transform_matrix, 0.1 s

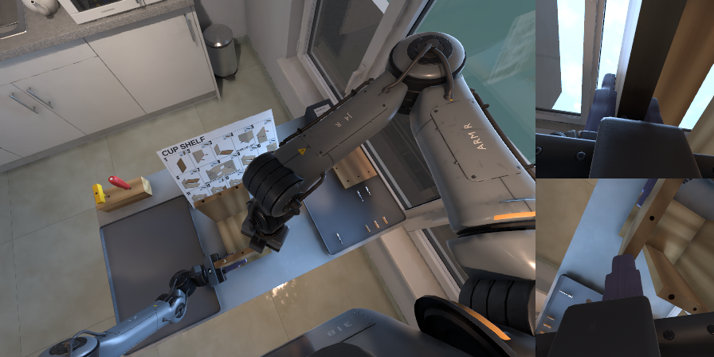R 249 -21 348, -17 19 -97, 77 64 -1, 0. L 248 59 126, 0 -100 2, 100 0 0, 20. Base. Camera 209 -22 960, 30 -13 -94, -40 -92 0
right matrix: -0.616 0.770 -0.168 0.249 0.746 0.638 0.191 -0.021 0.254 -0.007 -0.967 0.348; gripper: 0.000
left matrix: -0.001 1.000 -0.001 0.248 -0.018 -0.001 -1.000 0.059 -1.000 -0.001 0.018 0.126; gripper: 0.020
base: 0.000 0.000 0.000

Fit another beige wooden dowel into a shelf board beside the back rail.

right matrix: -0.615 0.770 -0.167 0.249 0.746 0.638 0.191 -0.021 0.253 -0.007 -0.967 0.338
left matrix: -0.004 1.000 -0.001 0.248 -0.013 -0.001 -1.000 0.059 -1.000 -0.004 0.013 0.127; gripper: 0.000
